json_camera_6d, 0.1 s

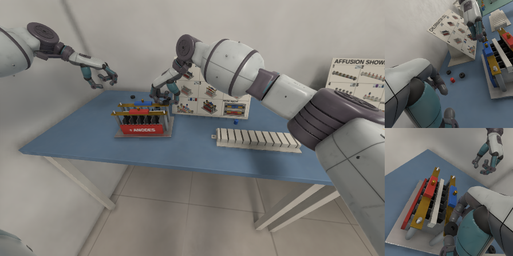R -122 -113 608, 0 76 65, -98 -13 15, 16, tips 24 33 133, 26 83 135, 9 55 93. L -436 -213 659, 13 71 69, -91 36 -20, 18, tips 25 -32 134, 25 -85 135, 9 -55 92. Camera 420, 0 -76 -65
{"right": {"position": [-0.122, -0.113, 0.608], "rotation": [-0.198, 0.637, -0.745, -0.980, -0.127, 0.152], "gripper": 0.016, "thumb": [0.024, 0.033, 0.133], "index": [0.026, 0.083, 0.135], "middle": [0.009, 0.055, 0.093]}, "left": {"position": [-0.436, -0.213, 0.659], "rotation": [0.397, 0.602, -0.693, -0.909, 0.364, -0.205], "gripper": 0.018, "thumb": [0.025, -0.032, 0.134], "index": [0.025, -0.085, 0.135], "middle": [0.009, -0.055, 0.092]}}

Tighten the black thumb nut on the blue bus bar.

{"right": {"position": [-0.122, -0.113, 0.608], "rotation": [-0.199, 0.638, -0.744, -0.980, -0.127, 0.154], "gripper": 0.016, "thumb": [0.014, 0.033, 0.133], "index": [0.036, 0.083, 0.135], "middle": [0.009, 0.055, 0.092]}, "left": {"position": [-0.436, -0.213, 0.659], "rotation": [0.397, 0.602, -0.693, -0.909, 0.364, -0.205], "gripper": 0.018, "thumb": [0.025, -0.032, 0.134], "index": [0.025, -0.086, 0.135], "middle": [0.009, -0.055, 0.093]}}
